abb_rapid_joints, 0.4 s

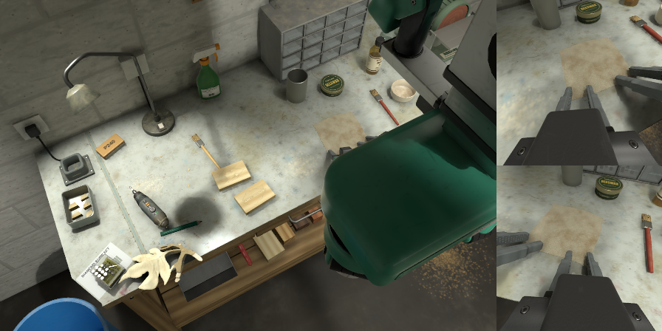R joints 10 -10 106 17 -51 -23, 395 -210 16, 73 11 -67, 14 -99 0, 28. L joints -45 13 79 -24 -50 33, 406 -105 16, 69 -26 -67, -35 -94 0, 28. Torso joints 554. Base. Camera -155 458 1179, 48 -21 -85, -47 -88 -5
T_ROB_R: MoveAbsJ [9.7,-9.7,106.0,17.2,-51.2,-23.1], vmax, fine, tool0;
T_ROB_R: g_MoveTo 27.7;
T_ROB_L: MoveAbsJ [-45.3,13.4,79.2,-23.6,-50.2,32.8], vmax, fine, tool0;
T_ROB_L: g_MoveTo 28.0;
Set_torso [554.4];
Set_base [0.0,0.0,0.0];

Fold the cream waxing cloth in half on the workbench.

T_ROB_R: MoveAbsJ [9.3,-9.4,105.6,16.2,-51.7,-22.3], vmax, fine, tool0;
T_ROB_L: MoveAbsJ [-45.2,13.5,78.7,-23.1,-50.1,32.5], vmax, fine, tool0;
Set_base [0.0,0.2,0.0];
